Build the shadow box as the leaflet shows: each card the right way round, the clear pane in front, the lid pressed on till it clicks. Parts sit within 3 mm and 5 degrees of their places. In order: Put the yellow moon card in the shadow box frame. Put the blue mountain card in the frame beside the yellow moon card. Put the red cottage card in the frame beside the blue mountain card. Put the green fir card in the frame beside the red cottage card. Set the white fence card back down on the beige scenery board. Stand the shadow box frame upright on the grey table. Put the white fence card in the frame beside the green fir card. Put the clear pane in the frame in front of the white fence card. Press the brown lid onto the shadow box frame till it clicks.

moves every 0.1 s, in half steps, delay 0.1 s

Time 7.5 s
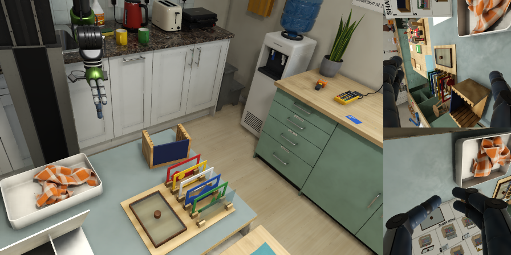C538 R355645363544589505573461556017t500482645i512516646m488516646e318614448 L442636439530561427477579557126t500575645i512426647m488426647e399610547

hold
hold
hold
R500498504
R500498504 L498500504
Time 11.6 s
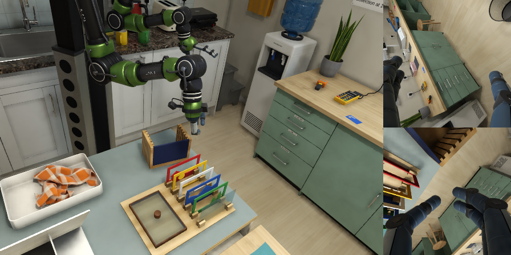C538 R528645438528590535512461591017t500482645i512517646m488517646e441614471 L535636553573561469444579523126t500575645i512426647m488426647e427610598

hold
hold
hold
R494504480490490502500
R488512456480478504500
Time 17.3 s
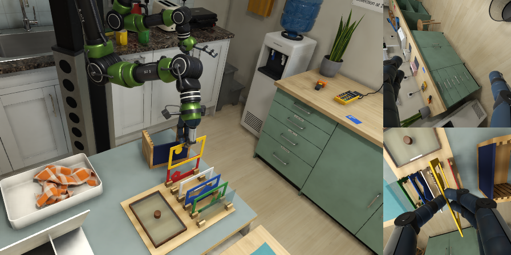C538 R516642411499600499465501594000t500491646i512504645m488511648e440614470 L535636553573561470444579523126t500575645i512426647m488426647e427610598

R464456544502510496500
R478474528
R490486514
hold
hold
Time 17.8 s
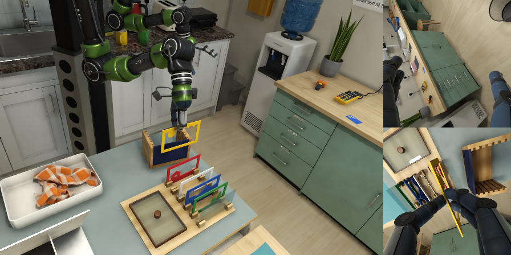C538 R510632420502600500473500596000t500491646i512504645m488511648e436615473 L535636553573561470444579523126t500575645i512426647m488426647e427610598

B500500501
B498504508
B495508519
B494510524
B496507516
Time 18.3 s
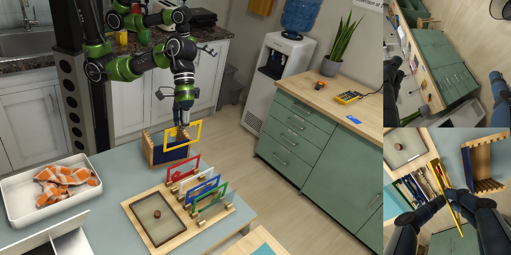C538 R511632421501600501471500596000t500491646i512504645m488511648e438615475 L535636555574561471443579523126t500575645i512426647m488426647e425610600

hold
hold
hold
hold
hold
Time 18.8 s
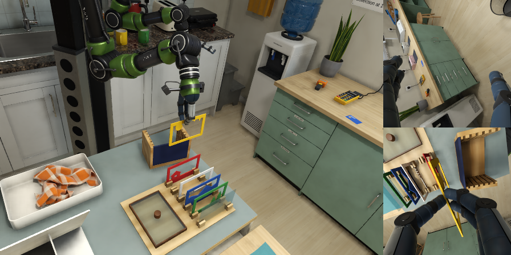C538 R515632428501600500468500595000t500491646i512504645m488511648e439615477 L533636563575561473442579520126t500575645i512426647m488426647e423610603

R496496506
hold
hold
hold
hold
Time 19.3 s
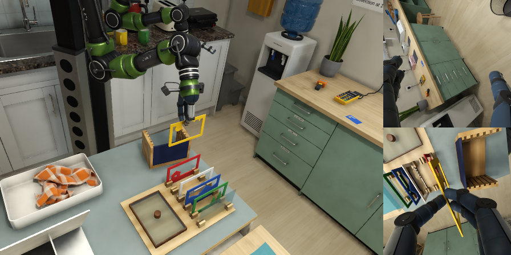C538 R515632428501600500468500595000t500491646i512504645m488511648e439615477 L533636563575561473443579521126t500575645i512426647m488426647e423610602

R482504512498508498500
R464508528498514496500
R438516550500520496500
R422520560504520494500
R430530554506516496500
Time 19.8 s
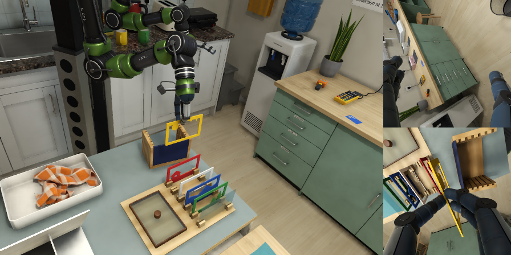C538 R512633430503600500472501596000t500491646i512504645m488511648e434616480 L534636562575561473442579521126t500575645i512426647m488426647e423610602

R448536536
R474530516504504500500
hold
hold
R498500500
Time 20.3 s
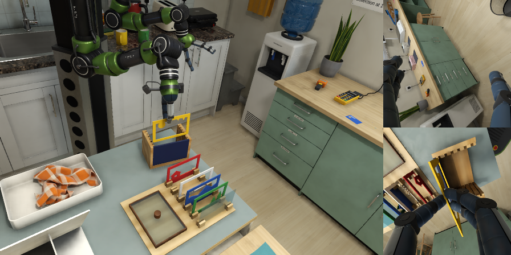C538 R501639439505600502481499598000t500491646i512504645m488511648e422617486 L533636563575561473443579521126t500575645i512426647m488426647e423610602

hold
hold
hold
R496500504500502496500
R496502506500504494500
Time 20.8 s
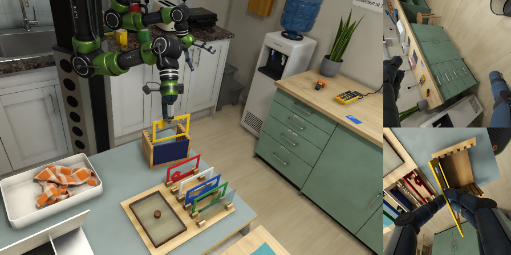C538 R501639438505600503481498598000t500491646i512504645m488511648e422617486 L533636562575561473443579521126t500575645i512426647m488426647e424610602

R496506506
R496510504
R496512502
R496512502
R494510500
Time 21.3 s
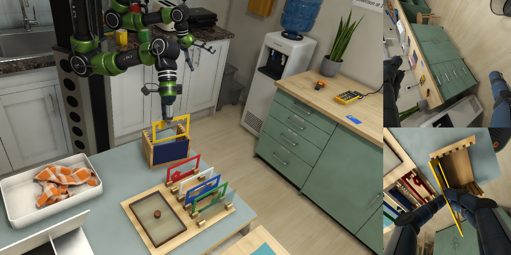C538 R500641439507600503482499598000t500491646i512504645m488511648e419617487 L533636562575561473443579521126t500575645i512426647m488426647e423610602

R494510498
R494510498
R496510498
R498512500
R500512502498500502500
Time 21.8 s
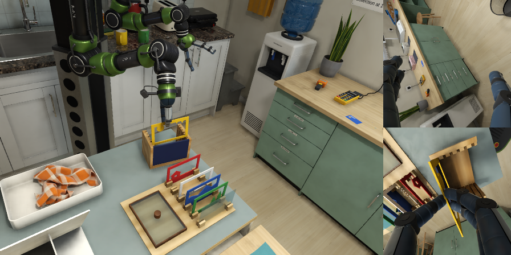C538 R500643439507600503482499598000t500491646i512504645m488511648e418617487 L533636562575561473443579521126t500575645i512426647m488426647e423610602

R500510504
hold
hold
hold
R500516502498500504500
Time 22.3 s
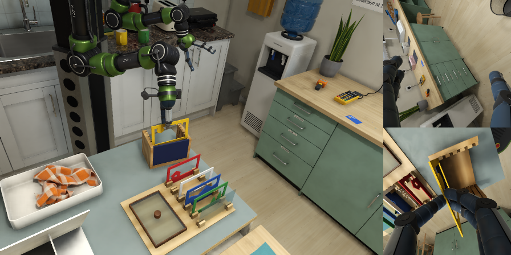C538 R500645439506600502482499598000t500491646i512504645m488511648e418617487 L533636562575561473443579521126t500575645i512426647m488426647e423610602

R504536504498500506500
R506554504498500506500
R506560504498500504500
R504562502
R500558502
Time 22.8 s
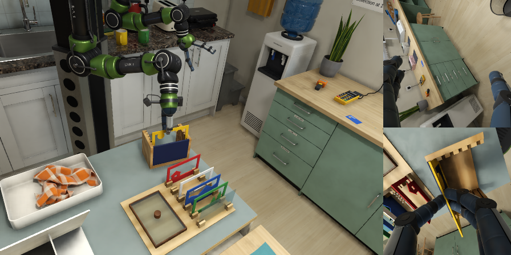C538 R501652440503600501482500598000t500491646i512504645m488511648e418617487 L533636562575561473443579521126t500575645i512426647m488426647e423610602

R500548500
R498532500
R500518500
hold
hold
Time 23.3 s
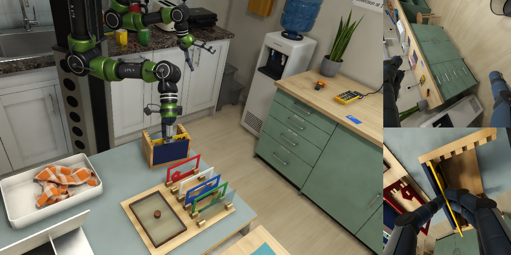C538 R501662440503600500482500598000t500491646i512504645m488511648e417617488 L533636562575561473443579521126t500575645i512426647m488426647e423610602

hold
R498500502t500501499i500500499m500500499
Rt500501500i500500499
R498490500t500499500i500501500m500501500
R504478494t500498500i500502500m500502500
R518472476498500500500t500497499i500503500m500503500
R538476454498498500500t500496500i500504500m500505500
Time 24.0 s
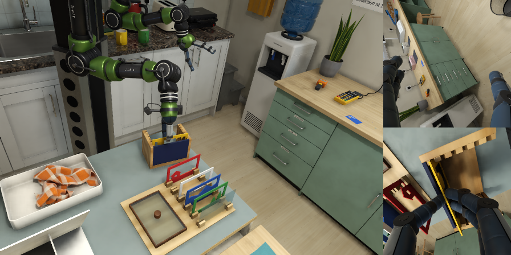C538 R502660439503600500482500598003t500489646i512506645m488513647e417617487 L533636562575561473443579521126t500575645i512426647m488426647e423610602

R558486426496496502500t500493500i500509501m500507500
R576492404496494502500i500510501m500505499
R582496386496492502500i500510501
R582496380498490502500i500505501
R576496380502486502500i500501500m500498499
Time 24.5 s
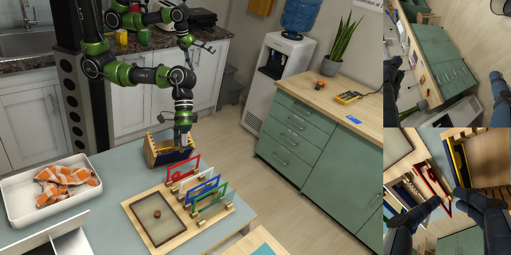C538 R515658422502600498479502598020t500482646i512518646m488520647e432616480 L533636563575561473443579521126t500575645i512426647m488426647e423610602

R574500384504480504500i500498500m500497500
R566512390504476502500
R560526398502476500500
R544536422500482498500
R530536446498488498500
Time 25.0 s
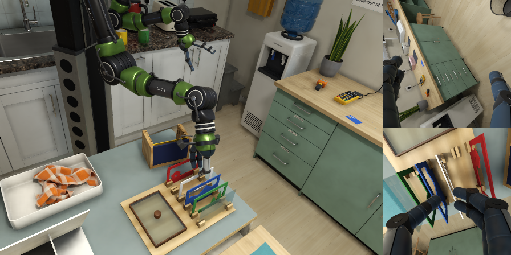C538 R530661399499600501465498594018t500482646i512517646m488517647e452610465 L533636562575561473443579521126t500575645i512426647m488426647e423610602

R514526474
hold
hold
hold
hold
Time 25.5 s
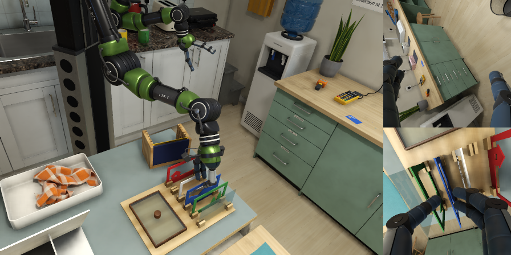C538 R533665394500600501462499592018t500482646i512517646m488517647e457607461 L533636562575561473443579521126t500575645i512426647m488426647e423610602

hold
hold
R496508502
R494516502498500500500
R494522504
R496522504
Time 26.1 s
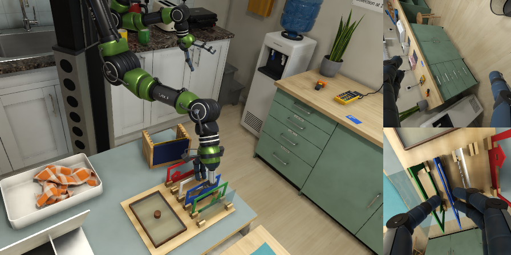C538 R533666394500600500462500592018t500482646i512517646m488517647e456607461 L533636562575561473442579521126t500575645i512426647m488426647e423610602

hold
R498508502
hold
hold
hold
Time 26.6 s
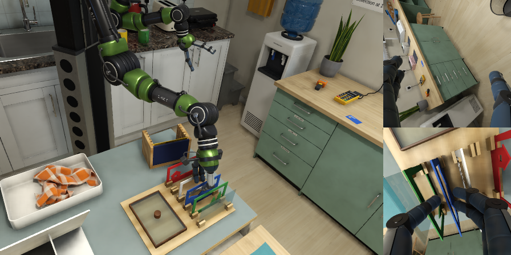C538 R533669394500600500462500592018t500482646i512517646m488517647e456607461 L533636562575561473443579521126t500575645i512426647m488426647e423610602

hold
hold
hold
R498496502
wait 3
R498500502
R498502502
hold
hold
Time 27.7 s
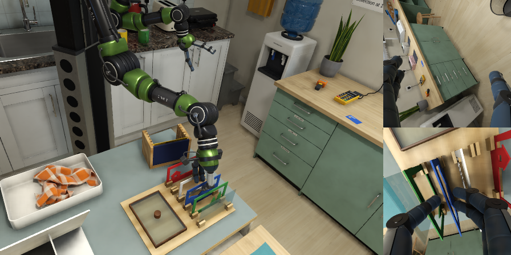C538 R533669394500600500462500592018t500482646i512517646m488517647e456608461 L533636562575561473443579521126t500575645i512426647m488426647e423610602

hold
Rt500510499i500491500m500494500
Ri500487498
Rt500509499
hold
hold
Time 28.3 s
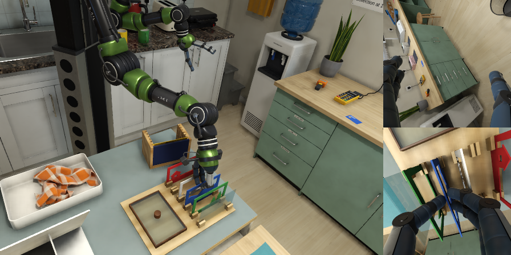C538 R533669394500600500462500592001t500491645i512507645m488512647e456608461 L533636562575561473443579521126t500575645i512426647m488426647e423610602

Rt500503499i500496498
Rt500504499i500495497m500498499
Rt500505499i500494497m500497499
Rt500506499i500493496m500496499
Ri500492496
Rt500506498i500491496m500496499
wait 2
R498478500
R498454502
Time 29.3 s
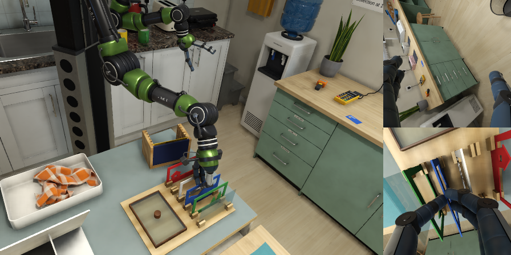C538 R533669394500600500462500592000t500492646i512505645m488511647e456608461 L533636562575561473443579521126t500575645i512426647m488426647e423610602

R498420504500502500500
R494398510502502500500
R488380522502504500500
R482376538504506500500
R472386564504512500500
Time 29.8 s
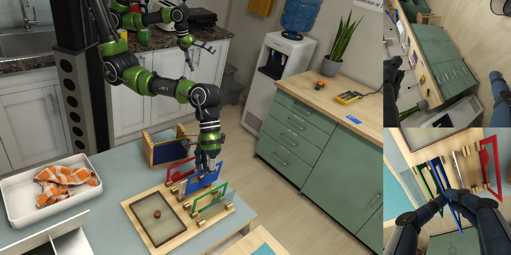C538 R532654395500600500463500593000t500492646i512505644m488512647e456608462 L533636562575561473443579521126t500575645i512426647m488426647e423610602

R466400586506516502500
R454420604504516502500
R444436610500516504500
R432458614498512506500
R422476612496510506500
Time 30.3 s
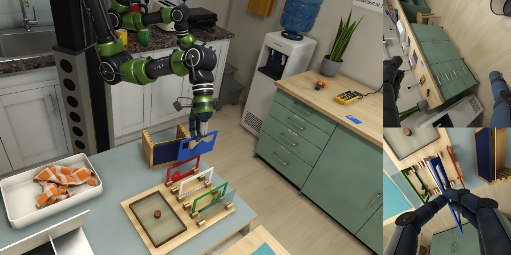C538 R523633414500600501473499596000t500492646i512505644m488511647e451611469 L533636562575561473443579521126t500575645i512426647m488426647e423610602

R414494610496508502500
R406504604498508498500
R408516598502510492500
R414526588506510486500
R434536568508508486500
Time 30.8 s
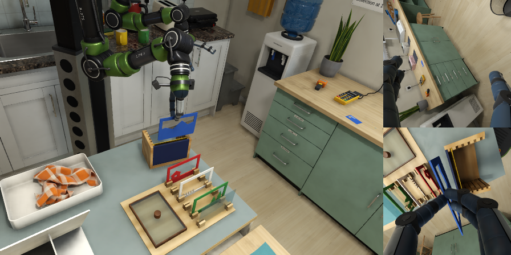C538 R505633435501600499479501598000t500492646i512505644m488511647e433616481 L533636562575561473443579521126t500575645i512426647m488426647e423610602

R458538544506506490500
R480528522
R492516508
R498506502
hold
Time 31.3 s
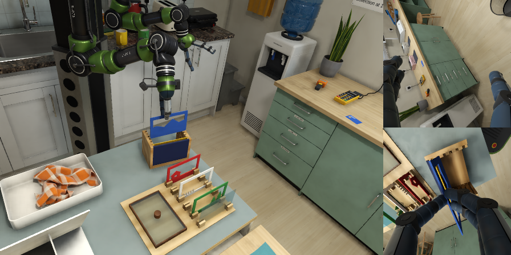C538 R498639443507600502482499598000t500492646i512505644m488511647e418617487 L533636562575561473443579521126t500575645i512426647m488426647e423610602

hold
hold
R498502502498500496500
R500506502496500494500
R500510502496500494500
R502510502
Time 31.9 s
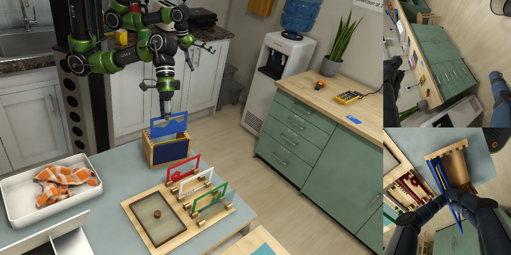C538 R499639443508600502482499598000t500492646i512505644m488511647e416617488 L533636562575561473443579521126t500575645i512426647m488426647e423610602

R500512502
R498512502
R494512500
R492510498
R494510498
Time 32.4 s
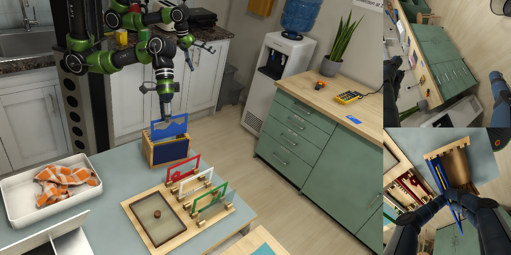C538 R499642443510600501482501598000t500492646i512505644m488511647e414617488 L533636562575561473443579521126t500575645i512426647m488426647e423610602

R498510498
R502514500498500502500
R504518502498500504500
R506526504496500506500
R506536506
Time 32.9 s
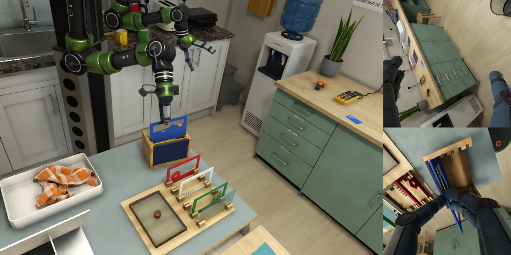C538 R499645443509600500482502598000t500492646i512505644m488511647e414616488 L533636562575561473443579521126t500575645i512426647m488426647e423610602

R504548506498500504500
R502558506498500504500
R500562504
R500562504
R498552502
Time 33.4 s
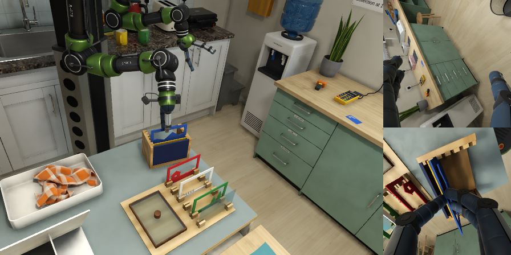C538 R500655443505600498482503598000t500492646i512504644m488511647e413616488 L533636562575561473443579521126t500575645i512426647m488426647e423610602

R498540500
R498524500t500501499i500501500m500501500
Rt500501497
Rt500502496m500501499
Rt500504496i500499500
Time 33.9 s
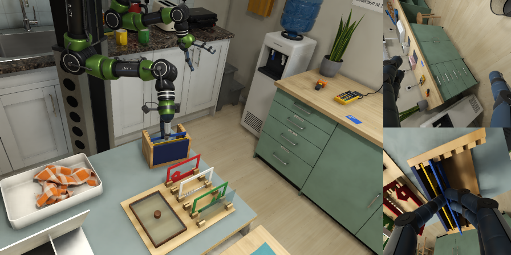C538 R500662443505600498482503598000t500491646i512505644m488512647e412616489 L533636562575561473443579521126t500575645i512426647m488426647e423610602

Rt500506496i500498499
Rt500507498i500497499m500499500
Rt500503499i500498499m500499500
R498500502t500499500i500501500m500499500
R500492500t500497500i500502500m500501500
R502476496t500497500i500503500m500503500
R512462480t500496500i500504500m500505500
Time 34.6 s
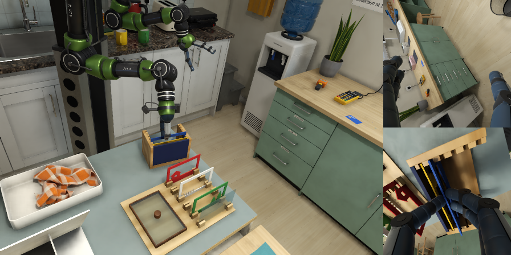C538 R500662443505600498482503598003t500489644i512506644m488512646e412616489 L533636562575561473443579521126t500575645i512426647m488426647e423610602

R526460456498496502500t500496501i500507501m500503500
R540466428498490504500t500496501i500507501m500502500
R552474404500482506500t500496501i500506501m500501500
R558490394500476508500t500497501i500504501
R560512396502472508500i500503501
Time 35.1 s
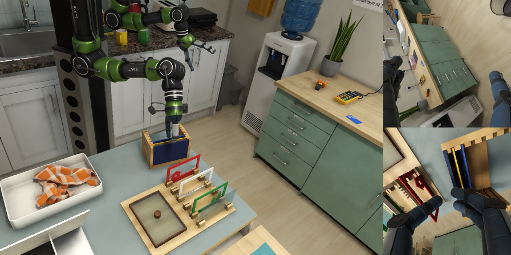C538 R507656431503600498476503597014t500484645i512515646m488516646e422617486 L533636563575561473443579521126t500575645i512426647m488426647e423610602

R550532416502474506500t500498501
R534544442502482504500
R516538470500490500500
R504524490
hold
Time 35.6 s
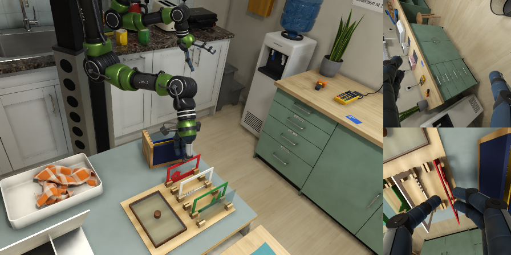C538 R516662417499600500463500593017t500482646i512517646m488517646e436616478 L534636562575561473442579521126t500575645i512426647m488426647e423610602

R498502502
hold
hold
hold
hold
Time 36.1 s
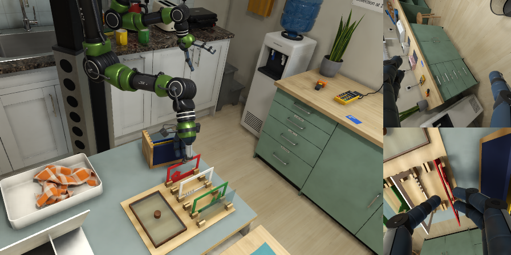C538 R516663417500600499462500593017t500482646i512517646m488517646e435616478 L533636562575561473442579521126t500575645i512426647m488426647e423610602

R498512502
R498526502500498500500
R500536502
R500534504502498500500
R500522502
